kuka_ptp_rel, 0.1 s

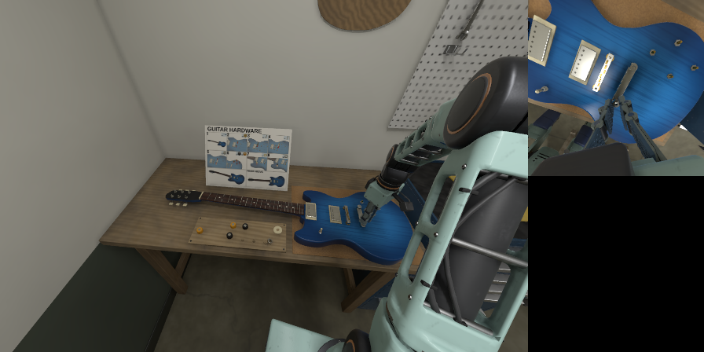R joints 12 31 -1 105 1 44 -60, 499 -107 100, 0 0 -100, 72 -69 0, 14. Torso joints 424. Base. Head 15 42. Camera 1 157 687, 72 19 -67, 26 -97 0

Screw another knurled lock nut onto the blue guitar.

PTP_REL {A1 0.00, A2 0.08, A3 0.00, A4 0.02, A5 0.00, A6 -0.11, A7 0.00}
GRIP(9.6)
